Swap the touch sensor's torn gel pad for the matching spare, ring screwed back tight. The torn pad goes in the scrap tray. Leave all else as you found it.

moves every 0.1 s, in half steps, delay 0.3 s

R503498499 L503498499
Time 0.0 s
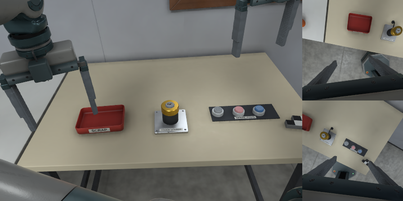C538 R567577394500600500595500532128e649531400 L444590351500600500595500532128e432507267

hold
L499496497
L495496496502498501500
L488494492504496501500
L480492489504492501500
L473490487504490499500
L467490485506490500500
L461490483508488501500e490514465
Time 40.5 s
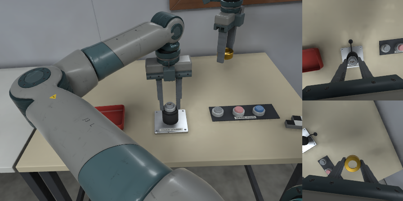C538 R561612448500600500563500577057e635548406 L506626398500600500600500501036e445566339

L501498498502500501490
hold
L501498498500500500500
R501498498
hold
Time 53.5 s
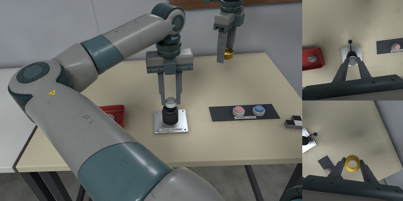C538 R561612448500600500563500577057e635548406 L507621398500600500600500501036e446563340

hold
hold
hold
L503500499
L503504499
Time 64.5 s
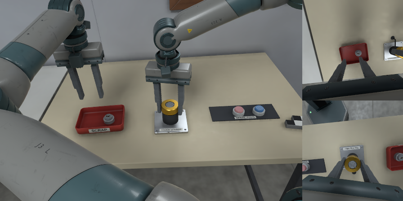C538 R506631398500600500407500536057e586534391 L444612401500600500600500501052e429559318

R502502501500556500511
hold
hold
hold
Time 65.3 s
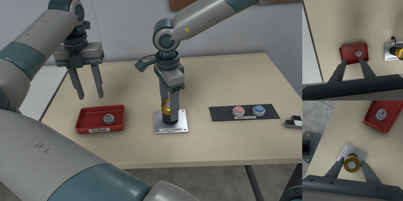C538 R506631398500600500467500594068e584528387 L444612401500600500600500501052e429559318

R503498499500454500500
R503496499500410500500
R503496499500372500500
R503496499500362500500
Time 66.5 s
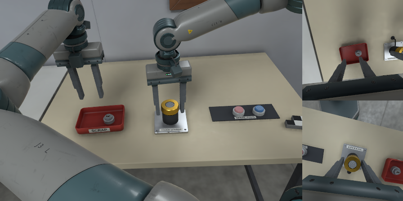C538 R506631398500600500401500484068e588538393 L444612401500600500600500501052e429559318

R503498499500358500500
R503498499500356500500
R503498499500356500500
R503498499500356500500
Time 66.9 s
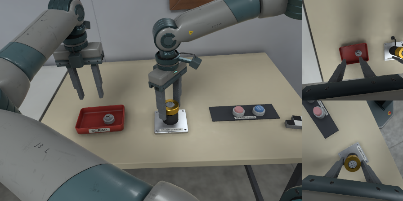C538 R506631398500600500444500417068e589543395 L444612401500600500600500501052e429559318

R503498499500356500500
R503500499500356500500e501522504
R503498499500356500500
R503498499500356500500
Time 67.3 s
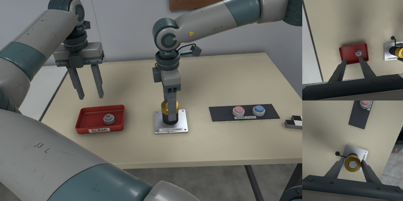C538 R506631398500600500522500402068e590548397 L444612401500600500600500501052e429559318

R503498499500356500500
R503498499500358500500
R503498499500358500500
R503498499500356500500
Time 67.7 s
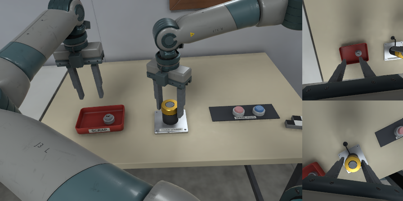C538 R506631398500600500586500449068e591551398 L444612401500600500600500501052e429559318

R503498499500356500500
R503498499502356501500
R503498499500356500500e498510499
R503498499502364501500
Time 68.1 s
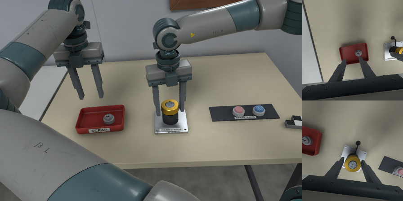C538 R506631398500600500596500528068e592554398 L444612401500600500600500501052e429559318

R503498499500402500500
R501498498500446500500
hold
R503498499502494501460
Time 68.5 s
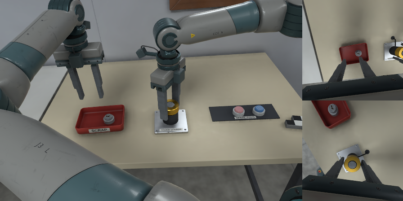C538 R506631398500600500546500589068e592556399 L444612401500600500600500501052e429559318

R503498499502498501460
R503498499502500501460
R503498499500500500490
R503498499500500500490
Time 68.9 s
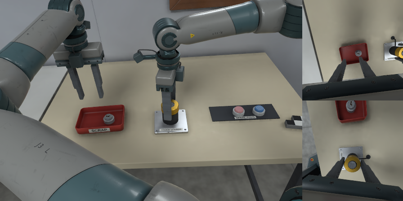C538 R506631398500600500524500597057e592556399 L444612401500600500600500501052e429559318

R503498499502500501490
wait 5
R503498499500546500500
R503498499500592500500
R503498499500628500500
R503498499500640500500
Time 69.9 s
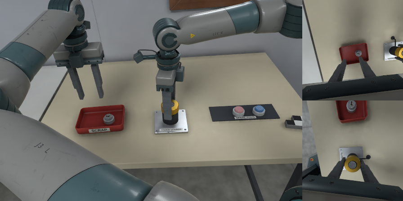C538 R506631398500600500524500597057e592556399 L444612401500600500600500501052e429559318

R503498499500642500500
R503498499500644500500
R503498499500644500500e496482494
R503498499500644500500
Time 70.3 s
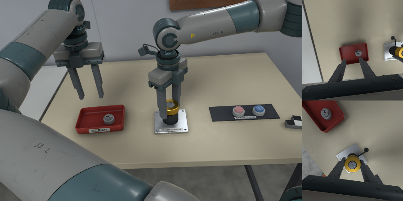C538 R506631398499600500573500568057e592555399 L444612401500600500600500501052e429559318

R503498499500644500500
R503498499500646500500
R501498498500646500500
R501498498500644500500
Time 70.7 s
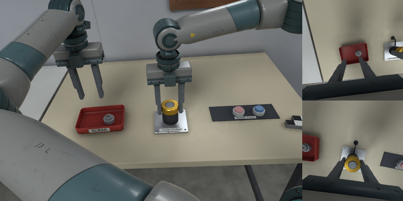C538 R506631398500600500600500493057e591552398 L444612401500600500600500501052e429560318

R501498498499644502500
R501498498499644502500e492480493
R501498498499644502500
R501498498499644502500
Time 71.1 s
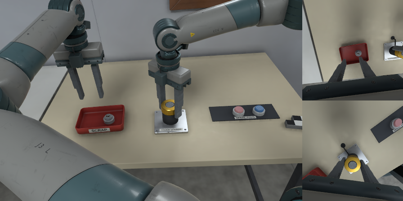C538 R507631398500600501563500422057e591550397 L444612401500600500600500501052e429560318

R500498500499644502500
R500498500499646502500
R500498500499646502500
R500498500499646502500e492472487
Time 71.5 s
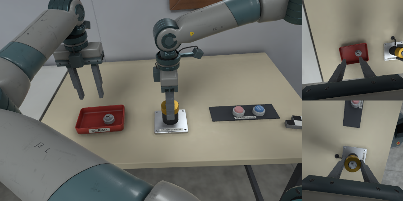C538 R507631398500600500487500401057e590546396 L444612401500600500600500501052e429559318

R500498500499644502500
R500498500499644502500
R500498500499644502500
R502498501501644503500
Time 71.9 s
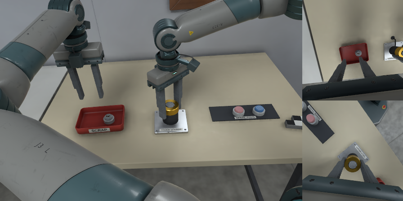C538 R507631398500600500418500442057e589542395 L444612401500600500600500501052e429559318

R502498501502644501500
R502498501502644501500
R502498501500646500500
R502498501500638500500
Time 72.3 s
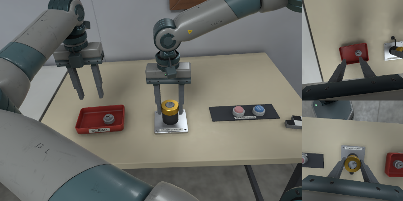C538 R506631398500600500400500510057e587536392 L444612401500600500600500501052e429559318

R502498501502600501500
R502498501502554501510
hold
hold
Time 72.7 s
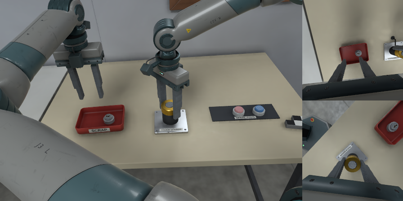C538 R506631398500600500447500585057e585531389 L444612401500600500600500501052e429559318

hold
R503496497500500500500
hold
R503498499
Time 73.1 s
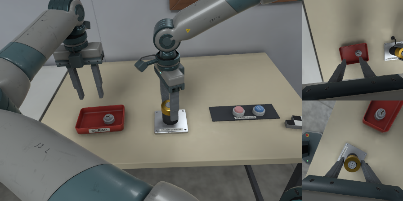C538 R506631398500600500469500595067e584529387 L444612401500600500600500501052e429559318

hold
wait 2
R503498499500454500500
R503496499500410500500
R504498499500372500500
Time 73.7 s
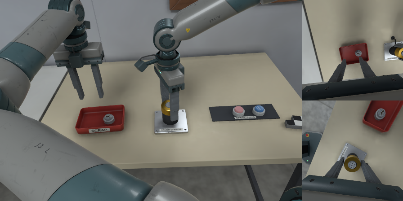C538 R506631398500600500469500595067e584529387 L444612401500600500600500501052e429559318

R504498499500360500500
R503498499500356500500
R503498497500356500500e509536518
R503498499502356501500
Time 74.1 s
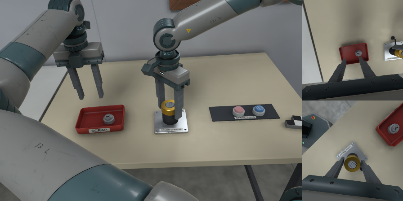C538 R506631398500600500428500570067e586532389 L444612401500600500600500501052e429559318

R503498499502356501500
R503498499500356500500
R503498499500356500500
R503498499500356500500
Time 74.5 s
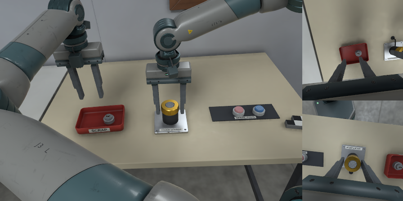C538 R506631398500600500400500495067e588537393 L444612401500600500600500501052e429559318

R503498499500356500500
R503498499500356500500
R503498499500356500500e502528507
R503498499500356500500
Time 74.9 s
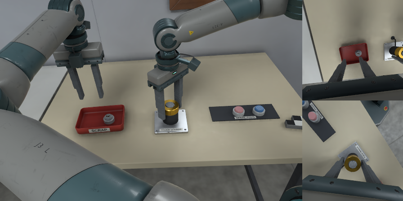C538 R506631398500600500428500431067e589543395 L444612401500600500600500501052e429559318

R503498499500356500500
R503498499500356500500
R503498499500356500500
R503498499500356500500
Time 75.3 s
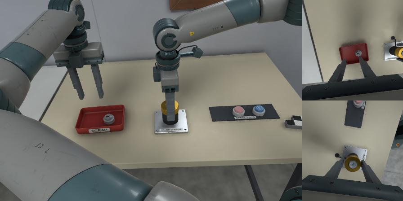C538 R506631398500600500511500401067e590547397 L444612401500600500600500501052e429560318

R503500499500354500500
R503498499500354500500e499516502
R503498499500356500500
R503498499500356500500
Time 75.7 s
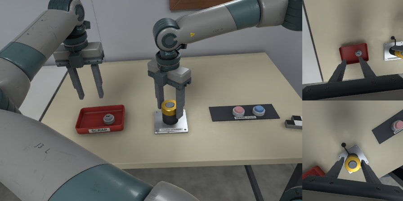C538 R506631398500600500580500440067e591551398 L444612401500600500600500501052e429560318

R503498499500356500500
R503498499500356500500
R503498499502356501500
R501498498502356501500
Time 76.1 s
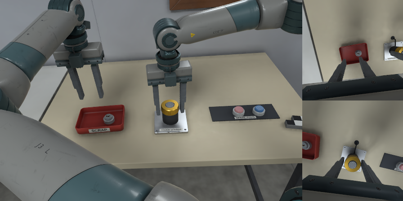C538 R506631398500600500598500518067e592553398 L444612401500600500600500501052e429560318

R503498497502362501500
R503498499500400500500
R503498499500444500500
hold
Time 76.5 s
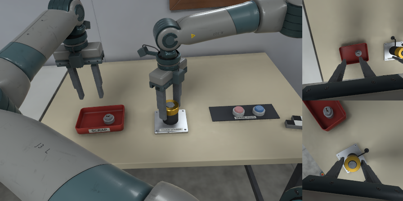C538 R506631398500600500554500584067e592556399 L444612401500600500600500501052e429560318

R503498499500496500460
R503498499500500500460
R503498499500500500460
R503498499500500500490
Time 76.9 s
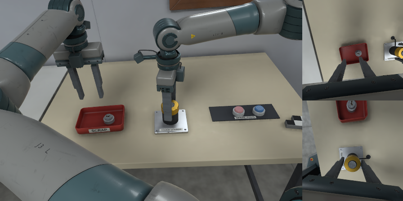C538 R506631398500600500523500597067e592558399 L444612401500600500600500501052e429560318

R503498499500500500490
R503498499502500501490
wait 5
R503498499500546500500
R503498499500592500500e495488496
R503498499500628500500
R503498499500640500500
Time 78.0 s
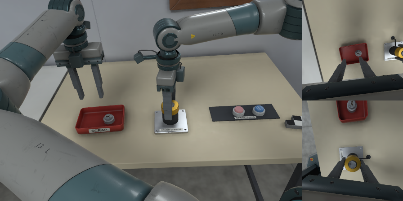C538 R506631398500600500523500597057e592558399 L444612401500600500600500501052e429560318

R503498499500644500500
R503498499500644500500
R503498499500644500500
R503498499500644500500
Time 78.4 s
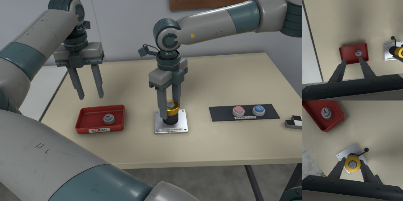C538 R506631398499600500573500568057e592555399 L444612401500600500600500501052e429560318

R503498499500644500500
R503498499500644500500e494482494
R503498499500644500500
R503498499499646502500
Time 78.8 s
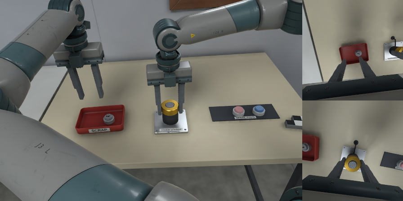C538 R506631398500600500600500494057e592553398 L444612401500600500600500501052e429560318

R503498499499646502500
R503498499499646502500
R503498499499644502500
R503498499500644500500e492480491
